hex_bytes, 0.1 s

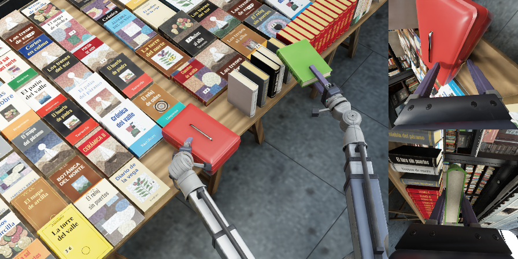R 380 1443 1203, -42 0 91, 0 -100 1, 31. L -62 1608 987, 9 70 71, -12 72 -69, 69. Camera 1679, -2 83 56, 100 3 0

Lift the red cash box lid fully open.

800800800800800800FFF7FC7EF8158008008002CD
